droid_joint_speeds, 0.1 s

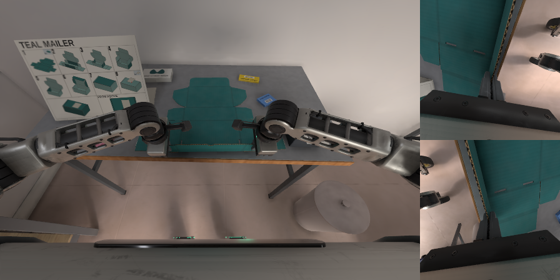R joints 47 45 -71 118 46 -86 -24, 394 -158 59, 23 1 -97, 97 1 23, 2. L joints 46 42 -71 117 44 -88 -21, 392 147 56, 23 0 -97, -97 -1 -23, 2. Torso joints 459. Base. Head 0 56. Camera 111 0 519, 56 0 -83, 0 -100 0

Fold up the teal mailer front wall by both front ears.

[0.15, -0.16, 0.11, -0.40, 0.65, -0.25, -0.28, 0.99, 0.14, -0.17, 0.11, -0.43, 0.65, -0.23, -0.28, 1.00, 0.000, 0.000, 0.000, 0.00, 0.00, 0.00]
